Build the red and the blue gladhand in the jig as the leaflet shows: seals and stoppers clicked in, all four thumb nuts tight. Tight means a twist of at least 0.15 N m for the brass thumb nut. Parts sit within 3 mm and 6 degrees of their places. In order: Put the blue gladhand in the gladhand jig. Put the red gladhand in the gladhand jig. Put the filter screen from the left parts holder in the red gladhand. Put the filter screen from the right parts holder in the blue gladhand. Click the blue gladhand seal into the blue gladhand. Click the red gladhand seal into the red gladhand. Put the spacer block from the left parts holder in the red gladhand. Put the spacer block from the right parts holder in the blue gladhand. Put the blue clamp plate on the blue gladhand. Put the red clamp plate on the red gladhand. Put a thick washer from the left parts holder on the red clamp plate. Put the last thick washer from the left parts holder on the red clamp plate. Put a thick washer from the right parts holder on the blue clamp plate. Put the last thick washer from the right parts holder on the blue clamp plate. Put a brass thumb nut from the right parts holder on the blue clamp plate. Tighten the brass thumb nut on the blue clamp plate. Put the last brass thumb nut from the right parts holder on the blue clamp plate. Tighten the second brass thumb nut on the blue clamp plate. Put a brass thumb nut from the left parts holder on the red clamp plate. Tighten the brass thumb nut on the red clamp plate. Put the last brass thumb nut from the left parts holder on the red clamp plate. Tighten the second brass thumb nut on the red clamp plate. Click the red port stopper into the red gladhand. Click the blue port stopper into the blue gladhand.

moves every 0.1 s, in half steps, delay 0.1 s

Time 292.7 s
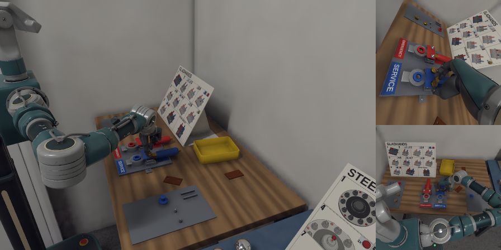C526 R459638476499600501505499600026t515527625i524567625m506567625r490541566l478539559e425582379

hold
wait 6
R497500499
hold
hold
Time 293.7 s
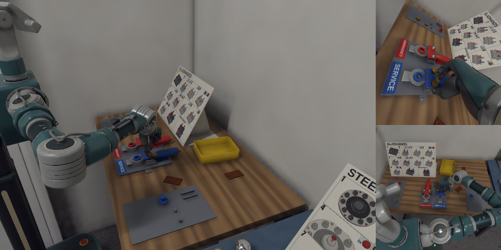C526 R459638475499600501504499600026t515527625i524567625m506567625r490541566l478539559e425582379

hold
R498514501
R501526502
R501524502
hold
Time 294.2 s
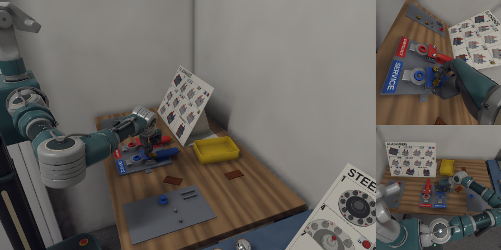C526 R459641475499600501504500600026t515527625i524567625m506567625r490541566l478539559e426582379

hold
hold
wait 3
R498500501500502500500t500506500i500495500m500495500
R498500501500504500500
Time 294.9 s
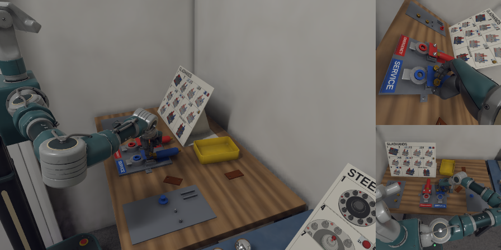C526 R459642475499600501504499600026t515527625i524567625m506567625r490541566l478539559e426583379

R498500501500504500500t500506500i500495500m500495500
R496500502500506500500t500505500i500495500m500495500
R496500502499510498500t500500499i500497500m500495500
R496500502499518498500t501506498i499497499m500497499
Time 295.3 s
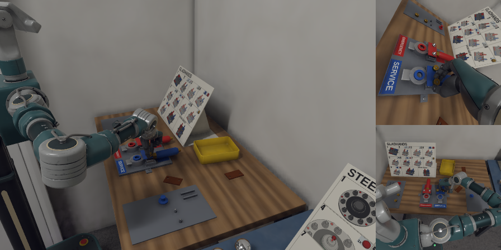C526 R459642475499600501507499600015t515532625i524562626m506562626r490541566l478539559e426583379

R498500501500528500500t502520493i498492497m500493496r500500497l501500498
R497500499500536500500t504531487i498487495m499488493
R496500502500540500500t505534485i498485494m499485493r500500497l501500497
R496500502500540500500i497484493m499484492r500500497
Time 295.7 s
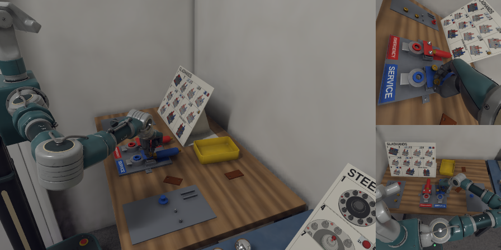C526 R459642475499600501525500597012t513534624i524560625m506561625r490541564l479539558e424583378

R497500503500540500500t508532486i497485494r500500497l500500498
R499500503499538498500t509532485r500500497l500500498
R499500503497530499500t510532485r500500497l500500498
R498500501500522500500
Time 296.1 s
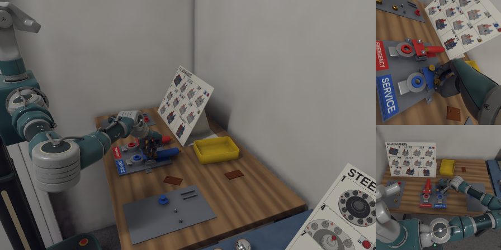C526 R459642476499600501549500587010t511534624i525558624m506561625r490540561l479540555e423583377

R499500503500516500500i496487495r500501497l500501498
R498500501500514500500
R499500503498514501500t511532485l500501498
R499502503500514500500t512532485r499501499
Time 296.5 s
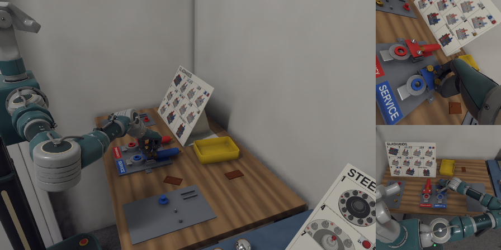C526 R459642476499600501560500580010t511535624i524559625m506561625r490541558l479540553e423583377

R498502501500514500500
R498500501500514500500
R499502503498514501500t512532485i497485494r500501499l500501499
R499502503500514500500
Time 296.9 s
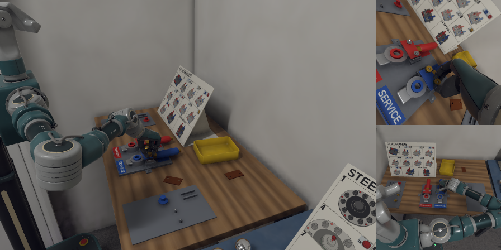C526 R459642476499600501567500574011t511534624i524559625m506561625r490542557l478541551e424583378

R498500501500500500500
Rt513533485i496486494
hold
hold
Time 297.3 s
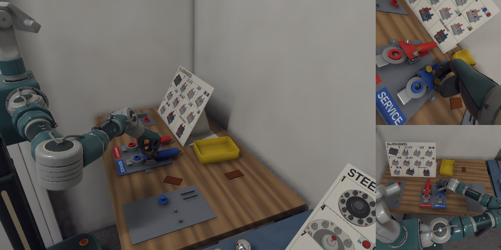C526 R459642476499600501568500573010t512534624i525558625m506561625r490543556l478542551e424583378

Rt514533484
Rt513531485
Rt507516495i498493498m500492497
R498498501t499500500i500499500m500500501
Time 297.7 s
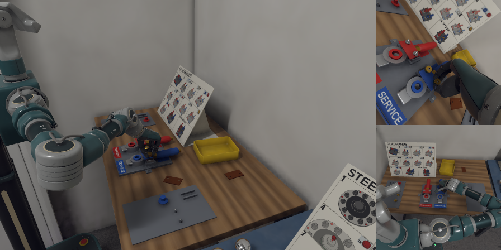C526 R459642476499600501568500573011t512534624i524559625m506561625r490543556l478542551e424583378

Rt499499500i500501500m500501500
R498496501t500499500i500501500m500502500
Rt501499499i500502499m500502499
Rt501498499i500503499m500503499
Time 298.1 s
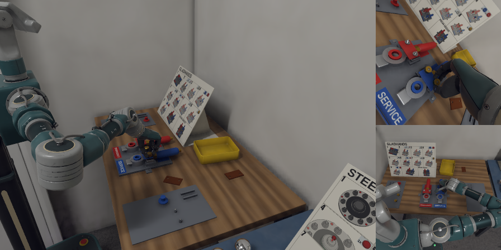C526 R459642476499600500569501573016t511531624i525561625m506563626r490543556l478542551e424583378

R496498502t502494500i499506500m500504500r500498503l500499501
Rt503495500r500498506l501498505
Rt502497501r500498506l500499504
Rm501500500r500500503l501499506
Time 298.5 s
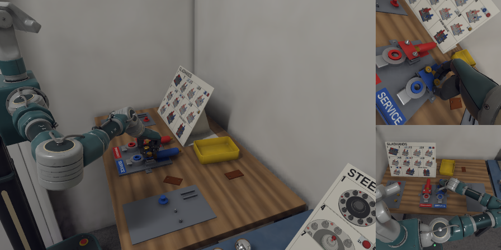C526 R459642476499600500569501573025t514526624i524566625m506567625r490541560l478540554e424583378

Rt501501500r500500502
Rt501501500r500500502l501499504
Rr500500502l500500502
Rr500500502l500500501
Rr500500502
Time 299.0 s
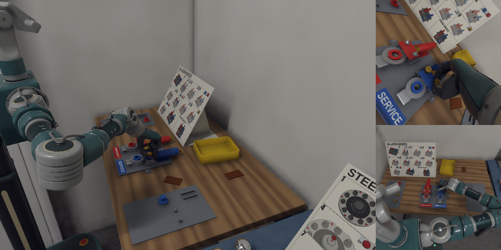C526 R459642476499600500569501573025t515527624i524567625m507567625r490540565l479539559e424583378

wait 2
R491472513500484500500t500498500i500502500m500502500
R480450529500466500500
R461456560499454498500
R445482582499452498500
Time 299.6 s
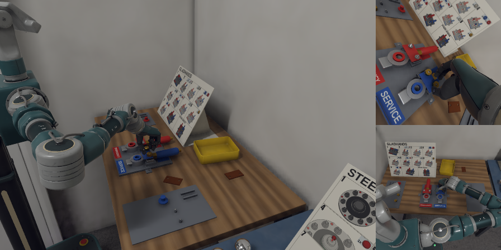C526 R458637478499600500561500579028t515526624i524568625m507568625r490540566l479539559e425583379

R435498598500450500500
R433502599501452502500e569478578
R433504599500452500500
R433504599502452499500
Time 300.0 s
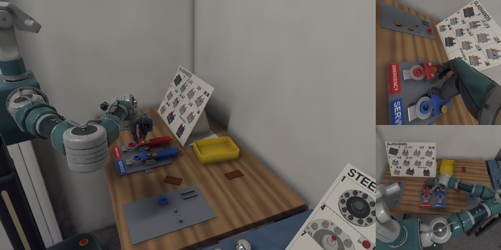C526 R447635496499600500531501595029t515525624i524569625m507569625r490540566l479539559e438579391

R433504599500452500500
R433504599500452500500
R433504599500454500500e548490614
R433504599502454499500e539490614
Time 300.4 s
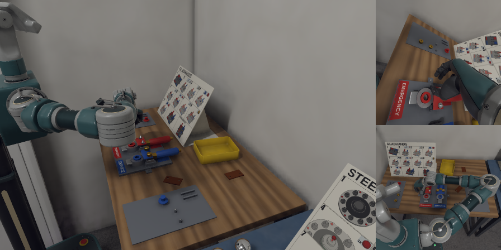C526 R434636515500600499498501600029t515525624i524569625m507569625r490540566l479539559e451576413

R434502596502452499500e528494623
R432504597502452499500e520502625
R433504599500452500500e512510627
R435506598501452502500e502516624
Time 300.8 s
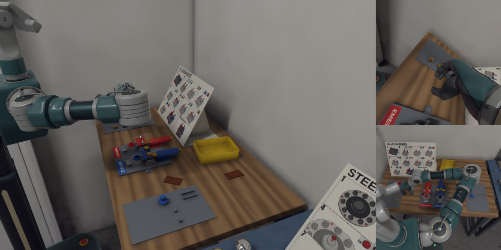C526 R421637535500600499465501594029t515525624i524569625m507569625r490540566l479539559e457574438

R437512593501452502500e494528620
R442520584502452499500
R459534559502458499500
R477542531502468499500
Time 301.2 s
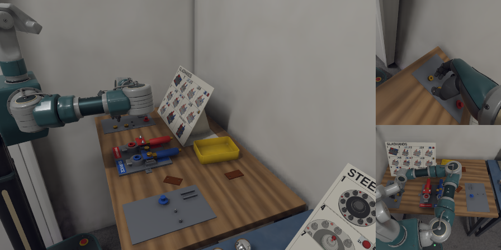C526 R409639554500600499436500577029t515525624i524569625m507569625r490540566l479539559e456579463

R493532508502482499500
hold
hold
hold
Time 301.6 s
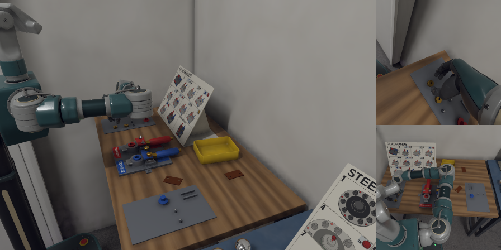C526 R406645558500600500425500566029t515525624i524569625m507569625r490540566l479539559e455585469

hold
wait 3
R495518498
R494536496
R494542496
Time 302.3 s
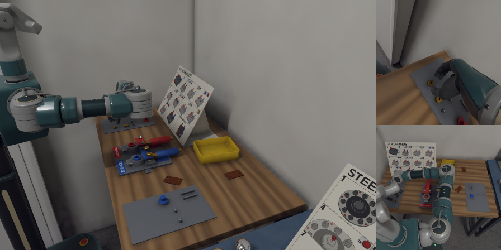C526 R406646558500600500425500567029t515525624i524569625m507569625r490540566l479539559e455586469

R496530500
R496516500
Re499496503
R497500499
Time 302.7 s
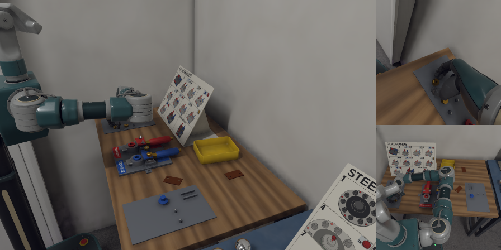C526 R406653557500600500425500567029t515525624i524569625m507569625r490540566l479539559e455589469

hold
hold
hold
Rt500503500i500498500m500497500
Rt500505500i500496500m500495500
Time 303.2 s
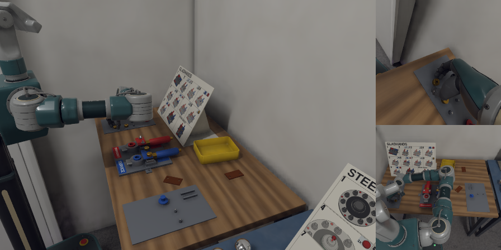C526 R406653557500600500425500567029t515525624i524569625m507568625r490540566l479539559e455588469

Rt500505500i500495500m500495500
Rt500505500i500495500m500495500
Rt500504500i500495500m500495500
Rt500504500i500495500m500495500
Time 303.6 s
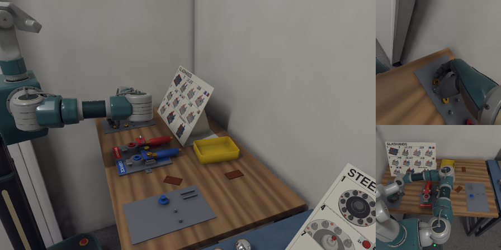C526 R406653557500600500425500567017t515531624i524563625m507562625r490540566l479539559e455588469

Rt500499500i500495500m500499500
Rt500503499i500499499m500498499
R498496501500496500500t501510497i499497499m499496498r500500498l500500499
R503472497498478501500t502515495i499496498m499494497r500500497l501500497
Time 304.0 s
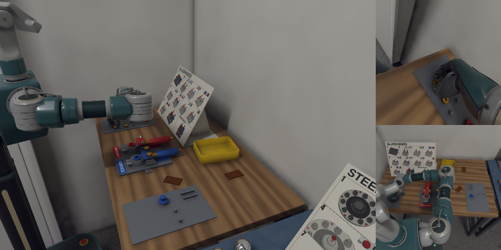C526 R406653557500600500425500567015t515531625i524561625m507560625r490540566l479539559e455588469

R508446490498458501500t501511497i499496499m500495498
R525438469500440500500i499494498r500500497l501501497
R542448448500430500500t500511497m500494498r500500497
R560464429498426501500t500513496i499493498m499493497l500500498e505496482
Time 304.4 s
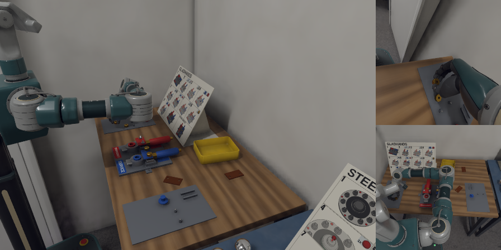C526 R410643553500600500409500541013t515533624i524561625m507560625r490540562l479540556e455588469

R569476420498426501500r500500497l500500498e506492475
R573480416497426499500t501513496l500500498
R575482415497426499500r500501497l500501498
R574482413497424499500
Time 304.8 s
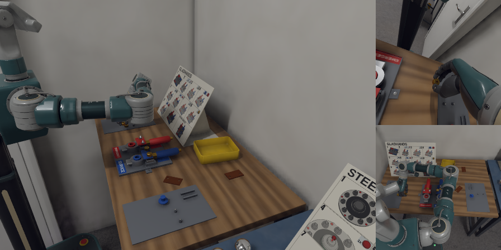C526 R424638537500600501400500491012t515533624i524560625m506560625r490540559l479540553e456587464

R575482415497426499500e505480478
R575482415497426499500r500501499l500501498e506466475
R571484419495430498500e503444477
R555500437497438497500e500444487
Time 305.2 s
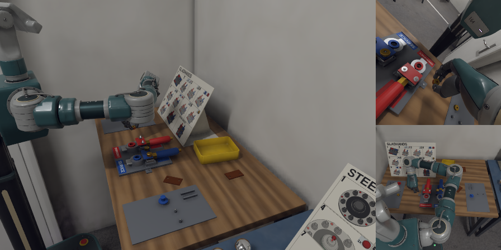C526 R439635520499600501417500444012t515533624i524560625m506560625r490541557l478541551e457584459

R534516460497450499500r499501499e497452499
R515516480497468499500e497472508
hold
hold
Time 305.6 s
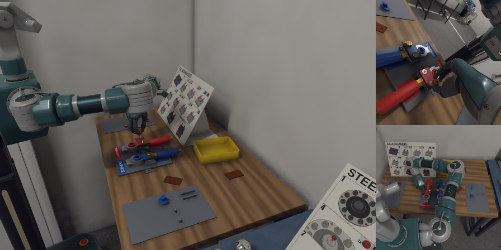C526 R445637513499600500438500422012t515533624i524560625m506560625r490542556l478542551e457574457

hold
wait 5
R498502501
R500506500502500504500
R501510502501500506500e500502504
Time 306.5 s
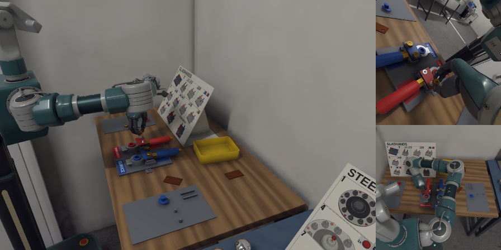C526 R445638513499600500438499422012t515533624i524560625m506560625r490542556l478542551e457575457

R501512502e499496503
R501510502501500502500e499494507
R498510501e499494503
R497510499t500512496i498493497r500501500
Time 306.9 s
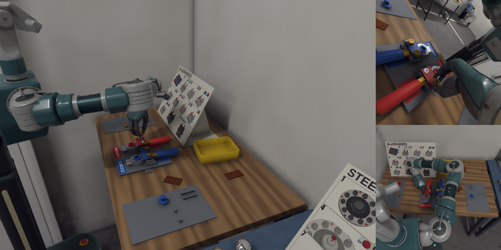C526 R446640513496600500438498422012t515534624i524560625m506560625r490542556l478542551e457574458

R498510501
R498508501
R498506501
hold
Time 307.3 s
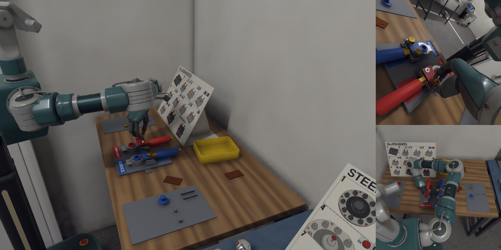C526 R446641513497600501438498422012t515534624i524560625m506560625r490543556l478542551e457574458

hold
R498500501
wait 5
R498500501500524500500
R497500499500550500500
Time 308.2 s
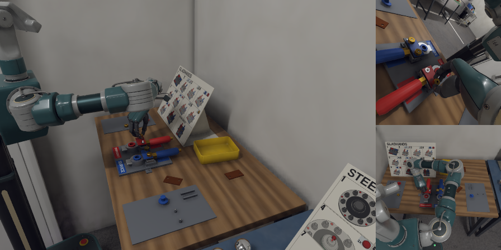C526 R446641513497600501437498422012t515534624i524560625m506560625r490543556l478542551e457574458

R499502498500580500500e505508449
R498502496502598499500
R498500496502610499500e501502411
R498502496502612499500
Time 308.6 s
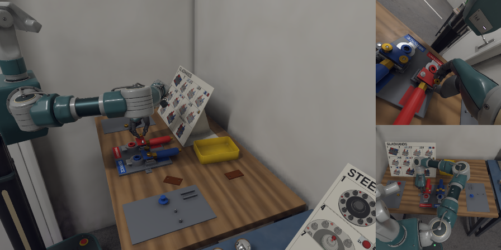C526 R446641513498600502405498468012t514534624i524560624m506560625r490543556l478542551e458575449

R498502496500612500500e489500395
R498502496502612499500
R498502496502612499500e476492395
R497500497502610499500
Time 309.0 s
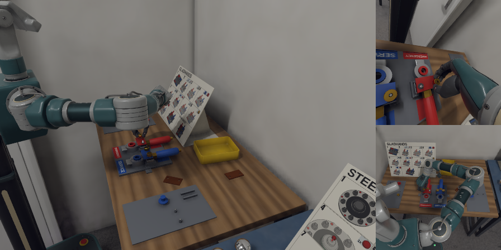C526 R446641512500600503414498552012t513534623i524560624m506561625r490543556l478542551e455575424

R497500497502602499500e470478421
R497502497502594499500
R497502497499584498500e477458460
R497502499499574498500t503511497m501491496
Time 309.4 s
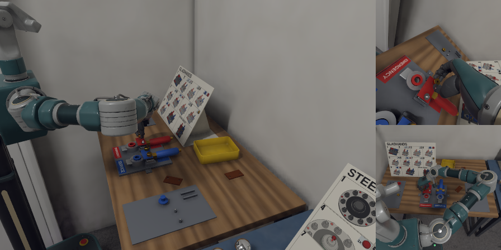C526 R446641512502600503458498591012t513534623i524560625m506561625r490543556l478542551e451571414

R497502499499566498500
R495502498501562497500e492500484
R493502499499564498500m499492497e500534485
R493502499500570500500e504556489
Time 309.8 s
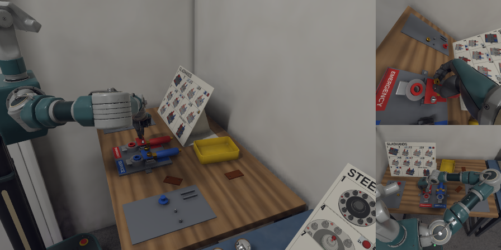C526 R446641512503600502502498600012t514534624i524561625m507561625r490543556l478542551e448565411

R494502501500574500500e510554502
R495502503501582497500
R495502503501592497500
R497500503501602497500
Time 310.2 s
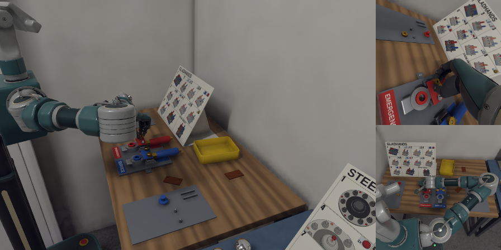C526 R445641512503600500552499585012t514534624i524561625m506560625r490543556l478542551e450575411

R497500503499608498500e535504614
R497500503499610498500
R497500503499612498500e521506631
R497500503499612498500e510492627
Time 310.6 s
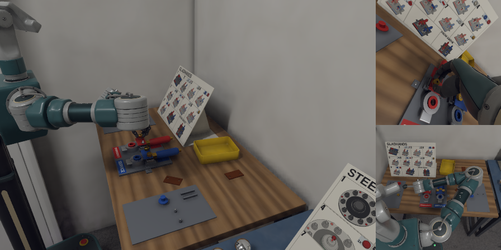C526 R445641512502600499596499528012t514533624i524560624m506560625r490543556l478542551e457576431

R497500503497612499500e498454624
R499500503497612499500e485426615
R501500502497614497500e473412605
R501498502498600496500e470422582
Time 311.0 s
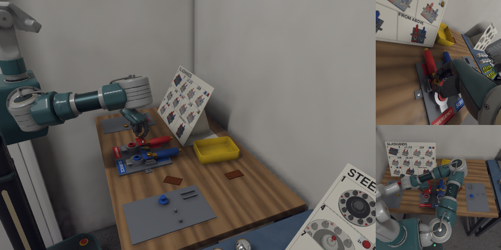C526 R445641512499600497588499453012t514533624i524560624m506560625r490543556l478542551e457569454

R501498502499574498500e478454552
R500498500500552500500e487476528
R498500501498544501500e483470530
R498500501497542499500e451416556
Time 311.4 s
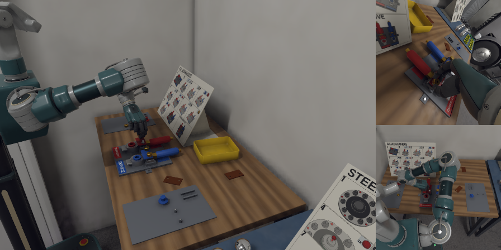C526 R445641513498600497556499417012t514533624i524560624m506560625r490543556l478542551e452558466

R500498500499536498500e438402562
R500496500501522497500
Rt503513496
hold
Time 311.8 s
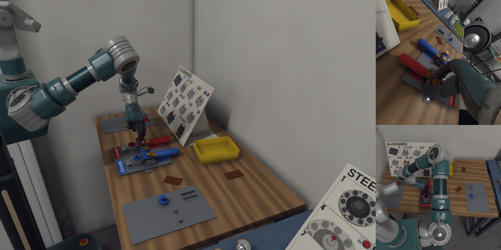C526 R445641513498600497538498407012t514533624i524560624m506560625r490543556l478542551e443544475

hold
hold
R498498501500496500500t503511497i499495499m500494497
R498500501498486501500t501505499i499498500m500497499e506508495
R500500500498448501500t500499500i500500499m500501500e508504483
